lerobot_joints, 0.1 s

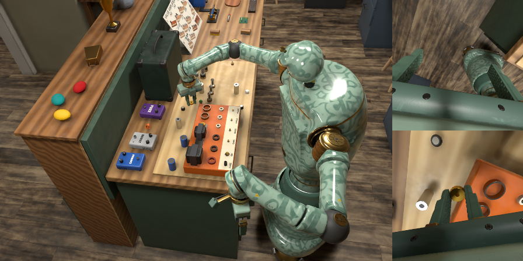R joints 93 53 -78 90 124 -117 -32, 548 -330 922, 0 -1 -100, -95 -30 0, 24. L joints 112 74 -81 108 151 -137 87, 440 399 1043, 0 0 -100, 0 -100 0, 110. Torso joints 256. Base. Camera 555 954 2079, -1 -68 -73, -99 10 -8
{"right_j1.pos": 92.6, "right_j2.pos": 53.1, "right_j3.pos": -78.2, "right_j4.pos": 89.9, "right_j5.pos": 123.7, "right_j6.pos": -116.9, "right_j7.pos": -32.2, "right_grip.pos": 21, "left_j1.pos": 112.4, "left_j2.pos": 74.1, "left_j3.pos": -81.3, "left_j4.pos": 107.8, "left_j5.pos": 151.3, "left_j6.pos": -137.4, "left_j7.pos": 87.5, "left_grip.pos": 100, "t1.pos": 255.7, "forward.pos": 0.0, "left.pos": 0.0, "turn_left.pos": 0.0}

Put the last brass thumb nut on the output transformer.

{"right_j1.pos": 94.5, "right_j2.pos": 46.8, "right_j3.pos": -77.0, "right_j4.pos": 92.1, "right_j5.pos": 127.3, "right_j6.pos": -121.2, "right_j7.pos": -40.8, "right_grip.pos": 11, "left_j1.pos": 112.4, "left_j2.pos": 74.2, "left_j3.pos": -81.2, "left_j4.pos": 107.8, "left_j5.pos": 151.3, "left_j6.pos": -137.4, "left_j7.pos": 87.4, "left_grip.pos": 100, "t1.pos": 255.8, "forward.pos": 0.0, "left.pos": 0.1, "turn_left.pos": 0.0}
